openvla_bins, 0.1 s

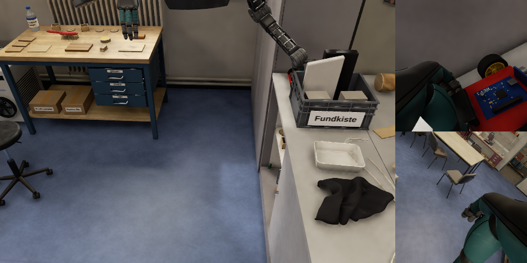R -217 -353 1116, 2 78 63, 13 62 -77, 96, tips 15 -12 123, 21 106 124, 4 106 125, -13 107 122. L 621 -336 1977, 21 74 64, -10 67 -74, 54, tips 15 -13 124, 21 -82 126, 4 -82 125, -13 -83 122. Base. Camera 1887, -2 -78 -63

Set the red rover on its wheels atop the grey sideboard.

128 128 128 128 128 128 255 128 128 128 128 128 128 128 128 128 128 128 128 128 128 128 128 128 128 108 128 142 130 128 120 130 128 125 129 128 126 128 128 128 128
